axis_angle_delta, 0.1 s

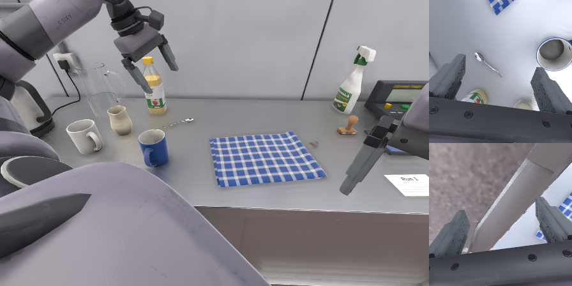R 341 6 241, 0 0 -100, 0 100 0, 94. L 357 541 249, 36 -6 -93, -93 -14 -35, 94. Head 47 38. Camera 117 63 417, 54 58 -61, 73 -68 0

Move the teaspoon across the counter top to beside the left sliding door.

right position: 0.0 0.0 0.0; rotation: -0.86 0.31 -0.40 0.1
left position: 2.0 4.1 -3.7; rotation: -0.25 0.08 0.96 21.9
